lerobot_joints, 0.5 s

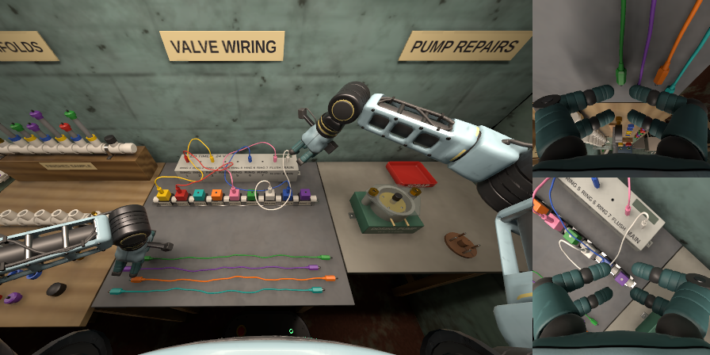R joints 91 43 -86 96 87 -73 103, 557 -116 209, 28 26 -92, 66 -75 -1, 22, tips 19 -19 109, 19 19 109, -19 19 109, -19 -19 109. L joints 65 84 -97 134 51 -91 57, 306 387 37, 0 43 -90, -100 0 0, 16, tips 19 16 109, 19 -16 109, -19 -16 109, -19 16 109. Torso joints 693. Base. Head 0 49. Camera 131 1 591, 66 0 -75, 0 -100 0
{"right_j1.pos": 90.8, "right_j2.pos": 42.8, "right_j3.pos": -85.5, "right_j4.pos": 96.4, "right_j5.pos": 86.7, "right_j6.pos": -72.8, "right_j7.pos": 103.0, "right_grip.pos": 20, "right_thumb_x.pos": 18.5, "right_thumb_y.pos": -19.0, "right_thumb_z.pos": 109.0, "right_index_x.pos": 18.6, "right_index_y.pos": 19.2, "right_index_z.pos": 108.9, "right_middle_x.pos": -18.6, "right_middle_y.pos": 18.9, "right_middle_z.pos": 108.8, "right_ring_x.pos": -18.6, "right_ring_y.pos": -18.8, "right_ring_z.pos": 109.1, "left_j1.pos": 64.9, "left_j2.pos": 83.9, "left_j3.pos": -96.8, "left_j4.pos": 133.7, "left_j5.pos": 50.5, "left_j6.pos": -90.7, "left_j7.pos": 56.9, "left_grip.pos": 14, "left_thumb_x.pos": 18.6, "left_thumb_y.pos": 16.2, "left_thumb_z.pos": 109.0, "left_index_x.pos": 18.6, "left_index_y.pos": -15.6, "left_index_z.pos": 108.7, "left_middle_x.pos": -18.6, "left_middle_y.pos": -16.1, "left_middle_z.pos": 109.1, "left_ring_x.pos": -18.6, "left_ring_y.pos": 15.7, "left_ring_z.pos": 108.9, "t1.pos": 693.3, "forward.pos": 0.0, "left.pos": 0.0, "turn_left.pos": 0.0, "pan.pos": -0.1, "tilt.pos": 48.7}

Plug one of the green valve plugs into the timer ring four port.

{"right_j1.pos": 83.0, "right_j2.pos": 58.5, "right_j3.pos": -81.3, "right_j4.pos": 114.9, "right_j5.pos": 93.4, "right_j6.pos": -62.9, "right_j7.pos": 81.4, "right_grip.pos": 20, "right_thumb_x.pos": 18.5, "right_thumb_y.pos": -19.8, "right_thumb_z.pos": 109.2, "right_index_x.pos": 18.6, "right_index_y.pos": 19.1, "right_index_z.pos": 109.0, "right_middle_x.pos": -18.6, "right_middle_y.pos": 18.4, "right_middle_z.pos": 108.9, "right_ring_x.pos": -18.6, "right_ring_y.pos": -18.2, "right_ring_z.pos": 109.3, "left_j1.pos": 64.8, "left_j2.pos": 83.7, "left_j3.pos": -96.9, "left_j4.pos": 133.6, "left_j5.pos": 50.4, "left_j6.pos": -90.8, "left_j7.pos": 57.0, "left_grip.pos": 14, "left_thumb_x.pos": 18.6, "left_thumb_y.pos": 16.5, "left_thumb_z.pos": 109.2, "left_index_x.pos": 18.6, "left_index_y.pos": -15.9, "left_index_z.pos": 108.9, "left_middle_x.pos": -18.6, "left_middle_y.pos": -16.3, "left_middle_z.pos": 109.2, "left_ring_x.pos": -18.6, "left_ring_y.pos": 16.0, "left_ring_z.pos": 109.1, "t1.pos": 693.3, "forward.pos": 0.0, "left.pos": 0.2, "turn_left.pos": 0.0, "pan.pos": -0.1, "tilt.pos": 48.7}
